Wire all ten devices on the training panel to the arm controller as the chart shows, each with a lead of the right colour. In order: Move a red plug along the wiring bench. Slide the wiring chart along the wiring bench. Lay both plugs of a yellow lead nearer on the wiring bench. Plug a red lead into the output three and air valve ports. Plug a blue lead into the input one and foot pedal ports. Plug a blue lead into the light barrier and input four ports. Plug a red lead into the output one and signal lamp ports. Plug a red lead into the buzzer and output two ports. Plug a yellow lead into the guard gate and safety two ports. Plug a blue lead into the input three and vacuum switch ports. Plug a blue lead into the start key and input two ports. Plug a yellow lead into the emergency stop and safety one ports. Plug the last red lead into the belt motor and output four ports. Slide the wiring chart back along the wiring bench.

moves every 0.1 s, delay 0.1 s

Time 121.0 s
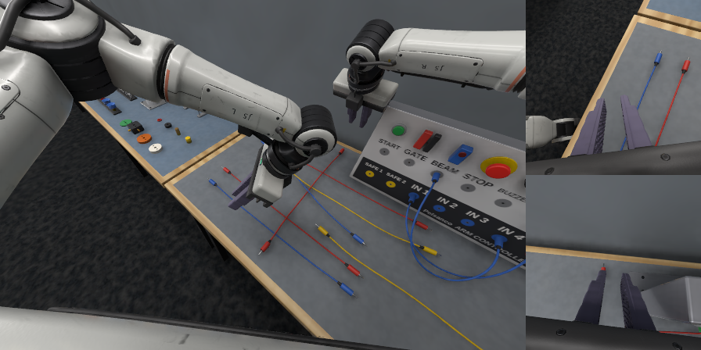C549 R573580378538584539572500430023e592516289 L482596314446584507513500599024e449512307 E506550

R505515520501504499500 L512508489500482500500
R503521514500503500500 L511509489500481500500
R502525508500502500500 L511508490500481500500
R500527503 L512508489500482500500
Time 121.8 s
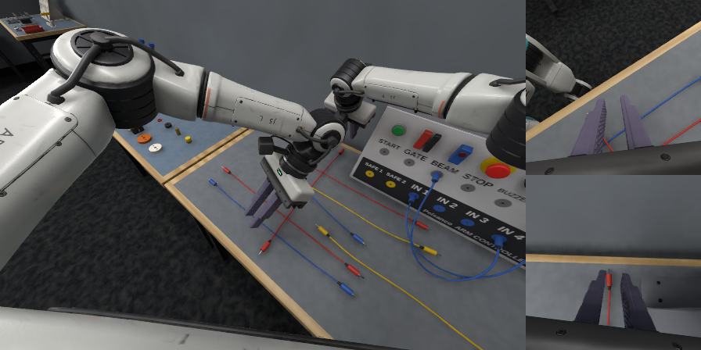C549 R575601386541584536566500425023e580529296 L493604304451584475454500589024e457522308 E506549

R500526500500501500500 L512509489500482500500
R500522500 L513511488500482500500
R500518500501501500500 L513513488500482499500
R499514500 L512515488500484499500
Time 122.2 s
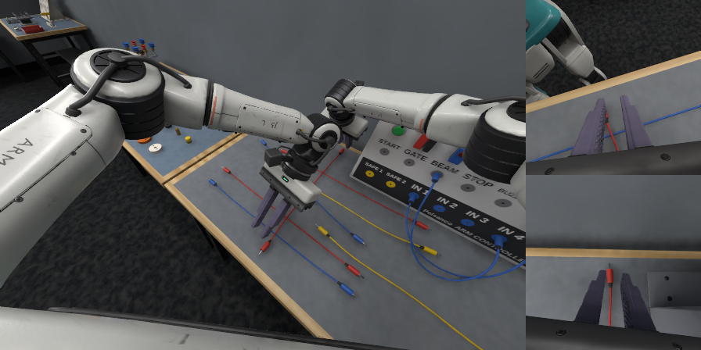C549 R575610386541584535565500424023e579534296 L498608300459584464434500575024e457526308 E506549

R499509500 L510516489500488500500
R500504500 L507511493500493500500
hold
hold
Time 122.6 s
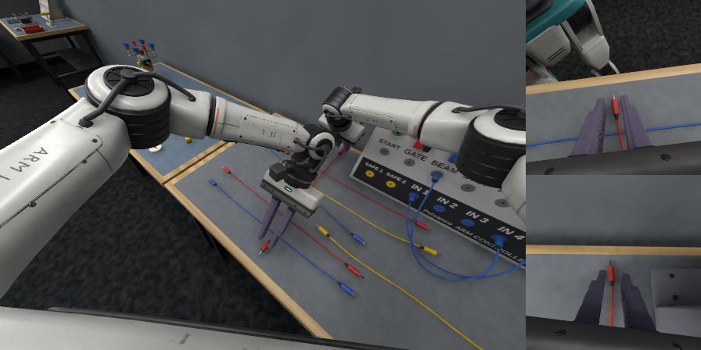C549 R575614386542584536565500424023e578536296 L502613296465584458423500564024e457530308 E506550

hold
R505509506499499500500 L499509501
R509518510 L498518500500499500500
R506521508 L498521500
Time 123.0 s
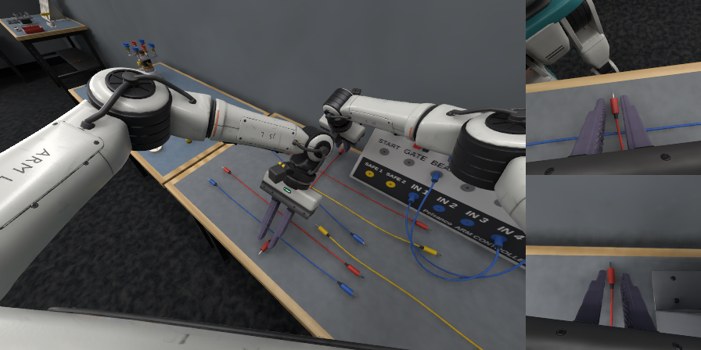C549 R577616387541584535566500424023e577538297 L502616296465584458423500564024e457531309 E506549

R501517503 L499517501
R499510500 L500509500
L500503500
R501501500500499500500
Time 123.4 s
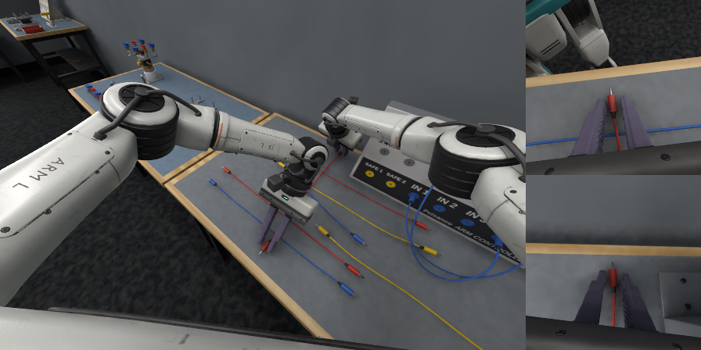C549 R577622389541584535566500425023e572543297 L501622296465584458423500564024e458535308 E506549

R501501500500499500476 L500500500500500500476
hold
hold
hold
